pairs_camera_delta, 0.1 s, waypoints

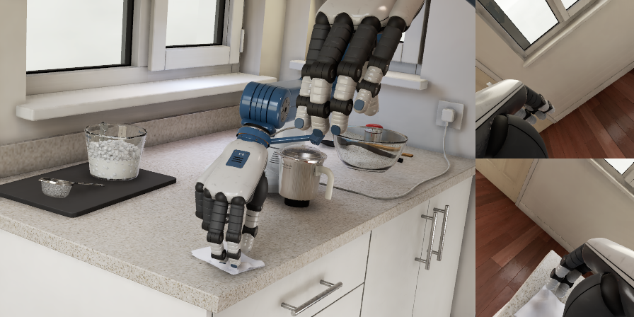R 1 165 1389, -5 96 29, -46 23 -86, 45, tips 22 35 177, 34 102 179, 9 101 179, -14 57 94, -30 56 85. L 131 -62 945, -8 97 24, 57 -16 81, 136, tips 21 15 175, 30 -148 177, 6 -149 178, -18 -150 173, -40 -147 146. Camera 532, 8 -97 -24

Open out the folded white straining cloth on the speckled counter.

R: position x=-19 y=-19 z=+26 rotation rx=-1.5 ry=+13.1 rz=+4.2 grip=-3 thumb thumb_x=+0 thumb_y=+1 thumb_z=+1 index index_x=+0 index_y=-4 index_z=-1 middle middle_x=+0 middle_y=-3 middle_z=-1 ring ring_x=+0 ring_y=+0 ring_z=+0 little little_x=+0 little_y=+0 little_z=+0 | L: position x=+0 y=+0 z=+0 rotation rx=+0.0 ry=+0.0 rz=+0.1
